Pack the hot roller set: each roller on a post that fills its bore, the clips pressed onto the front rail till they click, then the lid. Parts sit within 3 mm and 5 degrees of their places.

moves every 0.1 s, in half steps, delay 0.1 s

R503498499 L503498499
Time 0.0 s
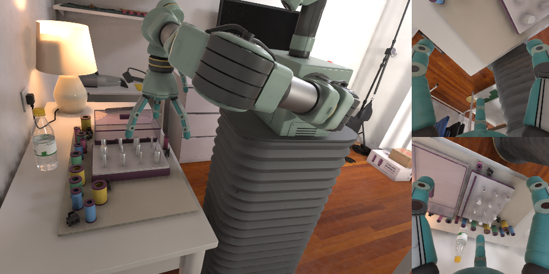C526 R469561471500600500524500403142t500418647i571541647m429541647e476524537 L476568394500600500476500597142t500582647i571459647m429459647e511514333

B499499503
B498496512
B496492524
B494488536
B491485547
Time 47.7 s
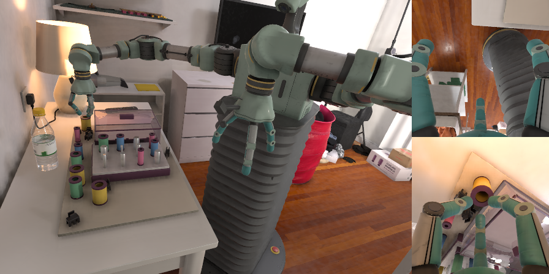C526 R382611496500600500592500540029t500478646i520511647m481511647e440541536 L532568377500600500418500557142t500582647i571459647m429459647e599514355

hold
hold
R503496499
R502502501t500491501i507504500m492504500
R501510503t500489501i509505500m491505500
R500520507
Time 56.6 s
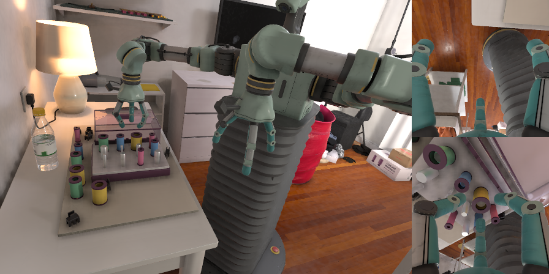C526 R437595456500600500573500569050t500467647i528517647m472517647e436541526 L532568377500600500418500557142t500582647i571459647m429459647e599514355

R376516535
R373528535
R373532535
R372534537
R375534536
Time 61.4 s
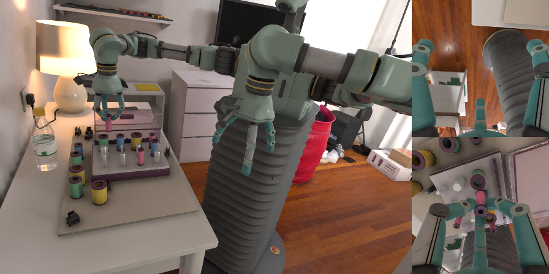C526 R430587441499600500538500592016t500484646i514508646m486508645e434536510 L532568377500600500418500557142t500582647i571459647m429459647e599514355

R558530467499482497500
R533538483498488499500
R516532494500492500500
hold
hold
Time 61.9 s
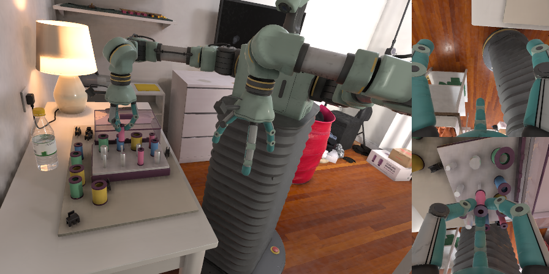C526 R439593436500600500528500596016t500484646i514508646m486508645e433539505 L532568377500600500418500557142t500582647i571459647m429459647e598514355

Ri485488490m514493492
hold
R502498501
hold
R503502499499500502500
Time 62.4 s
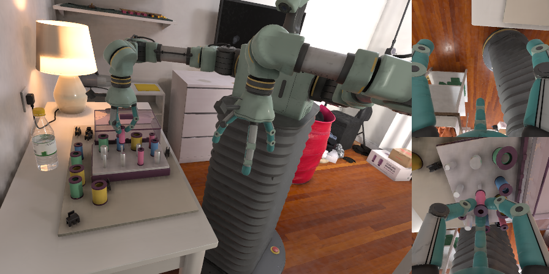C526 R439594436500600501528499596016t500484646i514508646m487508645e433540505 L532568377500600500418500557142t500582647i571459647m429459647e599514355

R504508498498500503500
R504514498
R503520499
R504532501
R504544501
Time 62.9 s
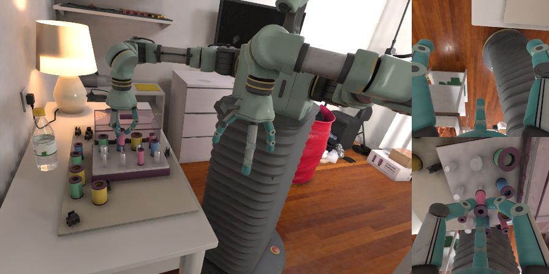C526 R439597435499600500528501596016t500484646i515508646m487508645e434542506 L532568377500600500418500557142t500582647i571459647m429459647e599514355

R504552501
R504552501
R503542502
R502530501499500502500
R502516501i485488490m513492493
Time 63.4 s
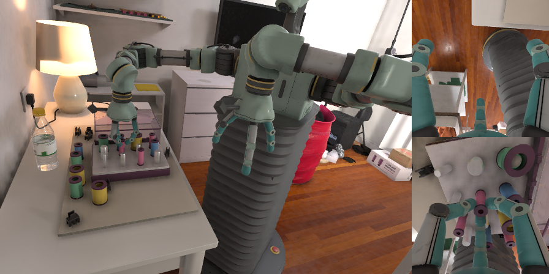C526 R439608435499600500528500596016t500484646i515508646m487508645e434547506 L532568377500600500418500557142t500582647i571459647m429459647e599514355

hold
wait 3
R502498501t500506497i492494496m507496497
Rt500499500i500500501m501500500
R502494501t500499500i501501500m499501500
R502492501t500498500i502501500m498501500
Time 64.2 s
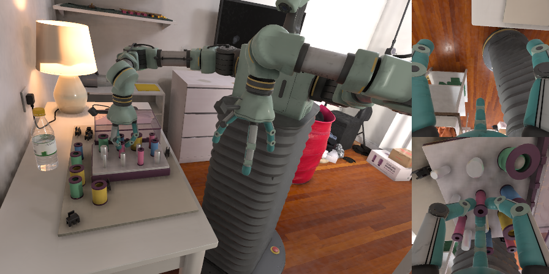C526 R439609435498600499528501596018t500483646i516509647m486508646e434547506 L532568377500600500418500557142t500582647i571459647m429459647e598514355

R502482501t500497500i503501500m497502500
R501470498t500495500i504502500m495503500
R495454489
R485446476500498500500t500497500i502502500m497502501
R465456452m498501501
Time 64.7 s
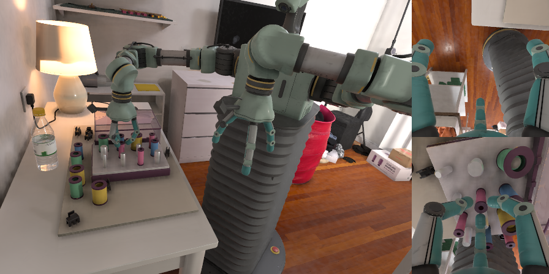C526 R439604434498600499528501596029t500477646i520511646m481511646e434544504 L532568377500600500418500557142t500582647i571459647m429459647e599514355

R443474430501496498500
R430500414501494498500
R426518409501492498500
R429530412502492501500
R435532418502494501500
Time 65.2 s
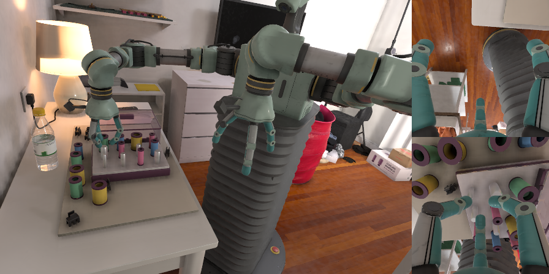C526 R426602419500600500524500597031t500477646i520512646m480512646e435543486 L532568376500600500418500557142t500582647i571459647m429459647e598514355

R444532429499494502500
R456532444
R470530463499496502500
R483526479
R494516491
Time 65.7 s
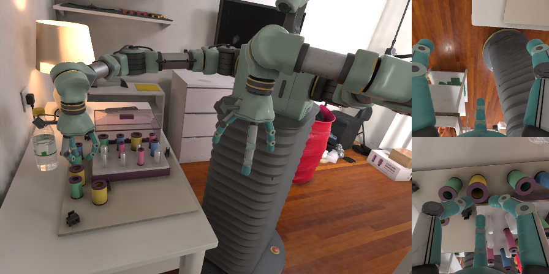C526 R415609405501600501521499598031t500477646i520512646m480512646e440545471 L532568376500600500418500557142t500582647i571459647m429459647e599514355

R499508497
hold
hold
hold
R503504502t500495500i504502500m496502500
R503512502497498501500t500489500i509505500m491505500
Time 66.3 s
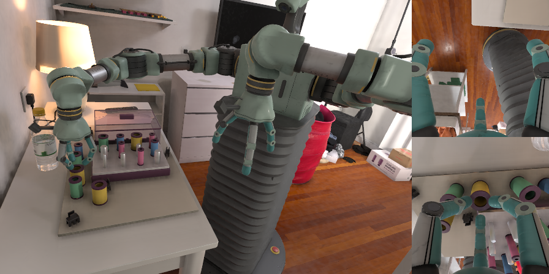C526 R414611405500600501520499598031t500476646i520512646m480512647e440546470 L532568377500600500418500557142t500582647i571459647m429459647e599514355

R503522502
R502528501
R502528501
R504522501
R504512501
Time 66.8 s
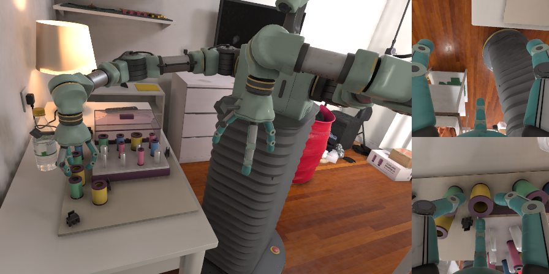C526 R414617405500600500519500598051t500466646i529517647m471517647e441550470 L532568377500600500418500557142t500582647i571459647m429459647e599514355

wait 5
R503496502
hold
hold
Rt500507500i493496500m507496500
R503496502t500511500i490494500m510494500
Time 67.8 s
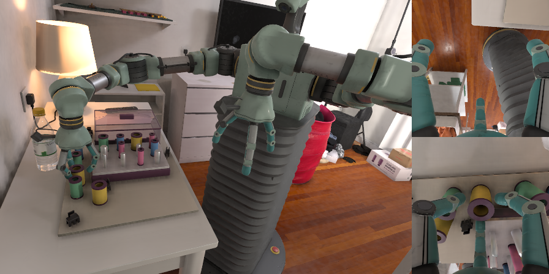C526 R414618405500600500519500598049t500467646i528516647m472516647e441550470 L532568377500600500418500557142t500582647i571459647m429459647e599514355

Rt500505500i496498500m504498500
R503496502t500502499i495497498m505497498
Rt500507497i489493495m511494495
Rt500513495i483490492m517490492
R503486502t500510496i486493494m513493494
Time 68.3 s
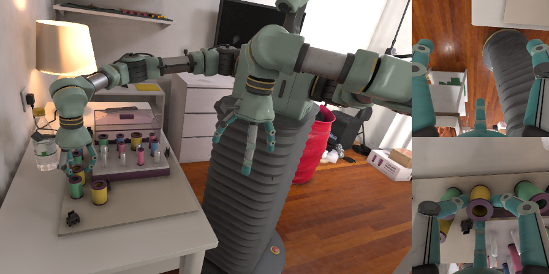C526 R414618405500600500519500598036t500473646i523512646m478512646e441550470 L532568377500600500418500557142t500582647i571459647m429459647e599514355

R503470502t500507497i489495495m510495496
R508446510500496500500
R513426523500490500500
R521410543500482500500t500509497i487493495m511494495
R531406564500474500500t500510497i486492494m513493494
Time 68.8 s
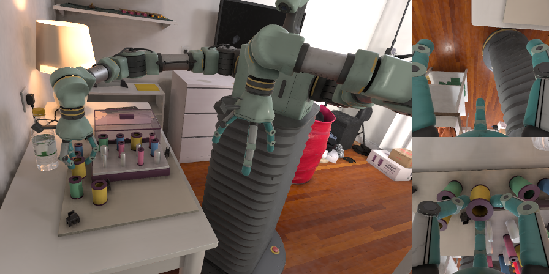C526 R416608408500600500515500599036t500473645i523513646m478512646e438544476 L532568376500600500418500557142t500582647i571459647m429459647e599514355

R539408579500468500500t500512496i484491493m515492493
R544418589501466498500
R543434587501470498500
R542454581503474499500
R534480561503480499500
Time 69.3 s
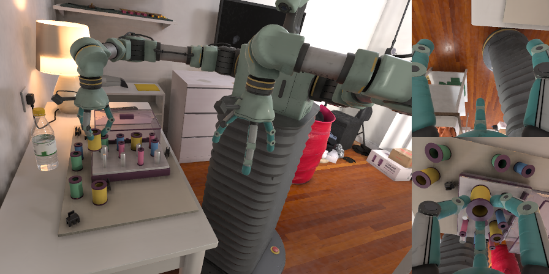C526 R423592425500600499493501600035t500474646i523513646m478512646e434535495 L532568377500600500418500557142t500582647i571459647m429459647e599514355

R523502537501486498500
R512514518501490498500t500509496i487492494m512493494
R507512507t500507497i490494496m509495496
R503504502
Rt500508497i489494495m510494496
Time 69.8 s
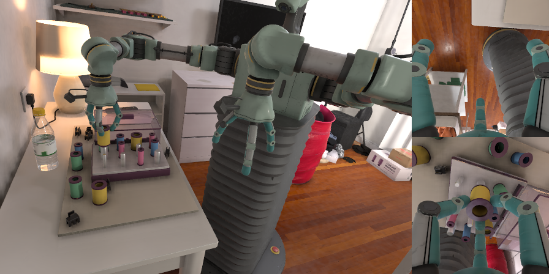C526 R426594430500600500485500599036t500473646i523513646m478512646e433536500 L532568376500600500418500557142t500582647i571459647m429459647e599514355

Rt500510497i487493495m512493495
Rt500511496i485492493m514492494
Rt500512495i484491492m515492493
R501502503497500501500
R499508504496500499500i485491493
R501514506
R502520504
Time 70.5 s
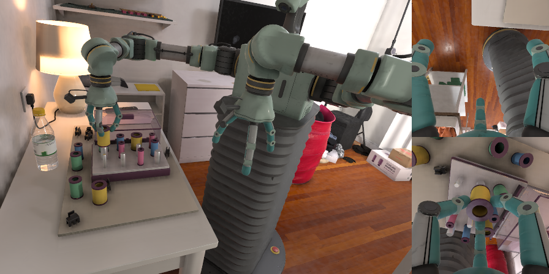C526 R426595430501600499485501599035t500474645i522513646m478512646e433537502 L532568377500600500418500557142t500582647i571459647m429459647e599514355

R503534502
R502546501
R502554501
R502552501
R503542502
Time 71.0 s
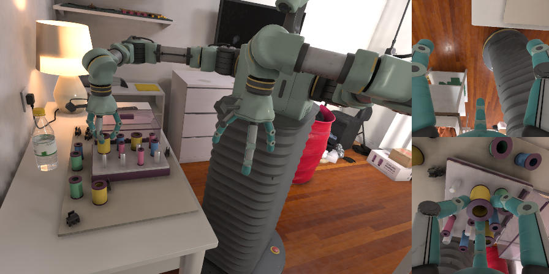C526 R426604430501600498485502599035t500474645i522513646m478512646e434542502 L532568377500600500418500557142t500582647i571459647m429459647e599514355

R503528502
R503514502
hold
hold
hold
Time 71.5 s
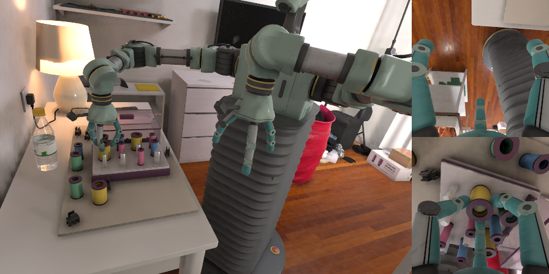C526 R426609430500600498485502599035t500474645i522513646m478512645e434543502 L532568377500600500418500557142t500582647i571459647m429459647e599514355

R502498501t500509497i489493495m511494496
R503496502t500503499i496497499m504498499
R503494502t500499500i501500500m499500500
R503492502t500498500i502501500m498501500
R502480501t500497500i502502500m497502500
R502466501t500497500i503502500m497502500
R497446498499498502500
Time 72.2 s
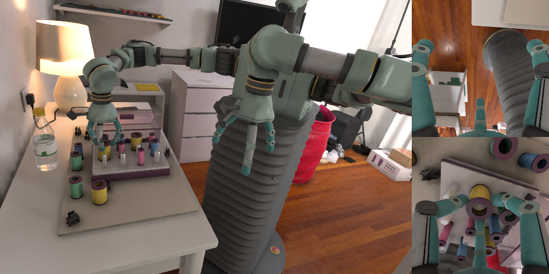C526 R425606431501600498485502599043t500470646i526514646m475514646e434542502 L532568377500600500418500557142t500582647i571459647m429459647e598514355

R489436495499492502500i503502500m497502500
R475446490500480500500t500498500m497502500
R465470488500466500500t500498501
R458498487502458501500i501501501m498501501
R458514487502454501500
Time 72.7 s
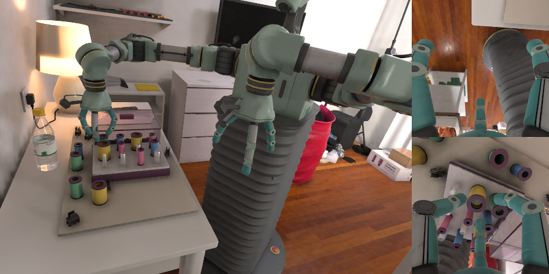C526 R420598429501600498469502595050t500467646i529516646m471516646e434538499 L532568377500600500418500557142t500582647i571459647m429459647e599514355

R463522487502454501500
R463526490502454501500
R465530491501454503500
R465532491501454503500
R468532490499454502500
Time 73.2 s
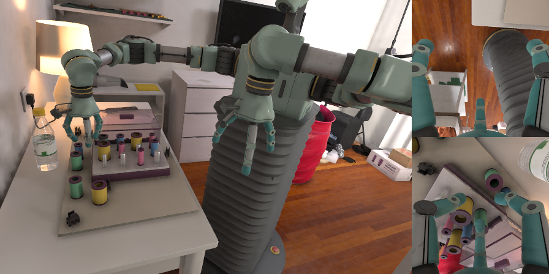C526 R411605426501600500439501579051t500467647i529517647m470517647e434539493 L532568377500600500418500557142t500582647i571459647m429459647e599514355

R468532490499454502500
R470530492499462502500
R474524492501470503500
R484514494502482501500
hold
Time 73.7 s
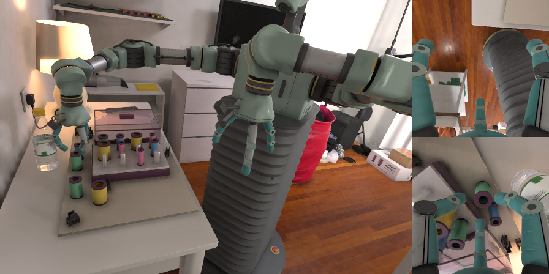C526 R405611424500600500421500561051t500467647i529517647m470517647e435541488 L532568377500600500418500557142t500582647i571459647m429459647e599514355

hold
hold
hold
R502514504499500502500t500502499i497498499m503499499
R501530503499498502500t500507498i491495497m509495497
R502536504t500503500i496498499m504498499
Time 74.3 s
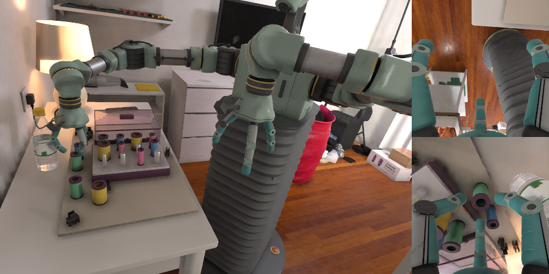C526 R404614424500600500420500560045t500469646i526515646m474515646e435543488 L532568377500600500418500557142t500582647i571459647m429459647e599514355

R502530501t500507498i491495497m508495497
R503518502t500497501i504502501m497502501
Rm496503502
hold
hold
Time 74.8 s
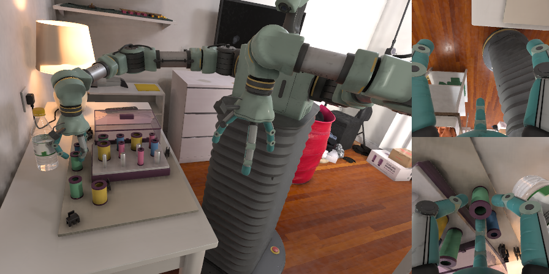C526 R404618424500600500419500559045t500469646i526515646m474515646e435545487 L532568377500600500418500557142t500582647i571459647m429459647e599514355

hold
Rt500508500i494496500m507496500
Rt500512500i491495500m510494500
Rt500511500i490495500
Rt500503499i496498499m505497498
Rt500507496i490494495m511494494
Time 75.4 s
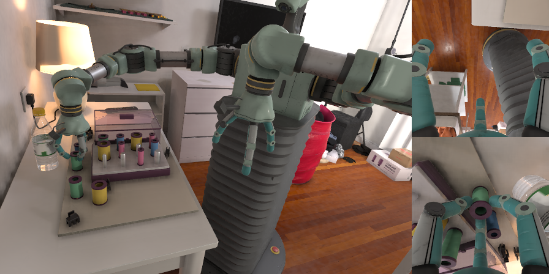C526 R404618424500600500419500559031t500477647i521512647m480512647e435545487 L532568377500600500418500557142t500582647i571459647m429459647e599514355

Rt500512494i484490491m517490491
R503486499t500513494i483491491m517490491
R503470499
R503446499m516491492
R502422501
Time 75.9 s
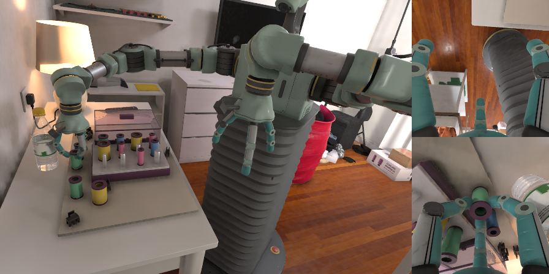C526 R404615424500600500419500559028t500478646i520511646m481511646e435543488 L532568377500600500418500557142t500582647i571459647m429459647e599514355

R508402503500502500500
R518386505500504500500
R538386511500506500500
R565400522500508500500
R591428530500510500500
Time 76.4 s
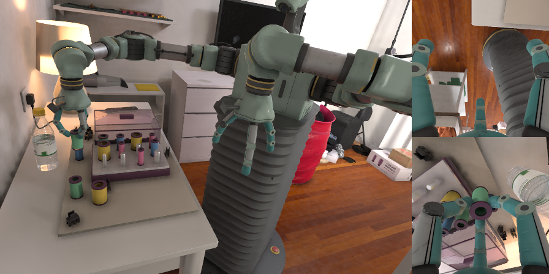C526 R409593426499600499421500562028t500478646i520511646m481511646e434532493 L532568377500600500418500557142t500582647i571459647m429459647e599514355

R610458538501512498500
R619482541501512498500
R624496542501512498500
R624504542501512498500e499518538
R622508541501512498500e499520531
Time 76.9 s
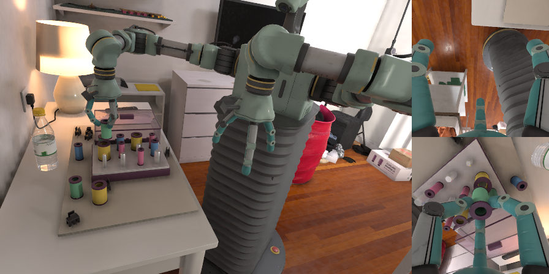C526 R433589434499600499427500568028t500478646i520511646m481511646e434531505 L532568377500600500418500557142t500582647i571459647m429459647e599514355

R610510538501510498500e499520519
R594510532500508500500
R574516526501506498500
R551518517
R529518510
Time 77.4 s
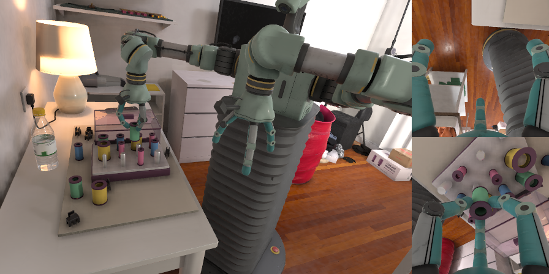C526 R451592440499600500431500572028t500478646i520511646m481511646e434535508 L532568377500600500418500557142t500582647i571459647m429459647e599514355

R514510504500502500500
hold
Ri484491492m517492492
hold
hold
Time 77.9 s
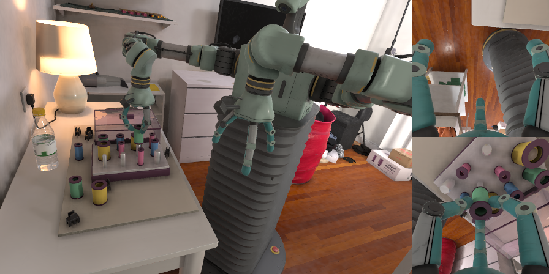C526 R453594441499600500431500573028t500478646i520511646m481511646e434535508 L532568377500600500418500557142t500582647i571459647m429459647e598514355

R502502501
R502508501502500501500
R503514499
R503520499
R503532499
